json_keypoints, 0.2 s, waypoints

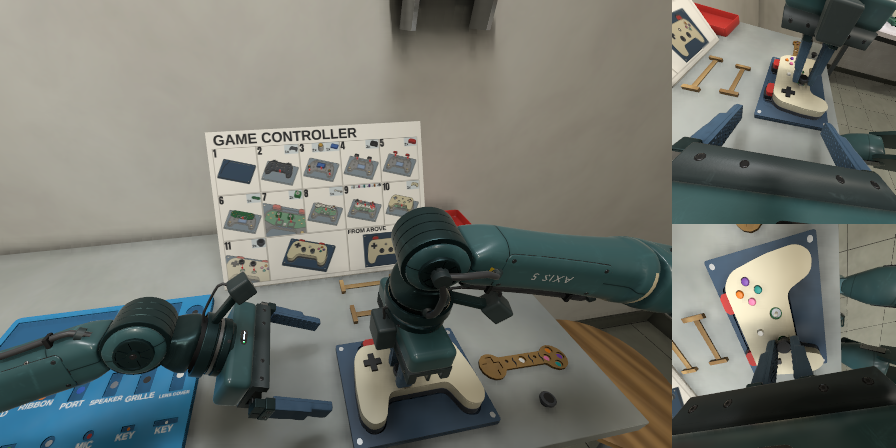R 329 -87 60, 0 0 -100, -99 -17 0, 19. L 338 28 63, 14 -85 -50, -99 -16 0, 110. Base. Head 0 36. Camera 117 0 448, 81 0 -58, 0 -100 0
{"right": {"points": [329.4, -86.6, 180.2, 348.3, -83.4, 60.1, 310.1, -89.9, 60.2]}, "left": {"points": [320.7, 130.9, 123.1, 273.6, 17.9, 63.0, 401.6, 39.0, 63.0]}, "base": [0.0, 0.0, 0.000], "head": [-0.001, 0.620]}

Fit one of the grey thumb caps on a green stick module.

{"right": {"points": [329.3, -86.6, 179.1, 344.8, -84.0, 59.1, 313.6, -89.3, 59.2]}, "left": {"points": [320.6, 130.9, 122.9, 273.5, 17.9, 62.8, 401.5, 39.0, 62.8]}, "base": [0.1, 0.1, 0.000]}
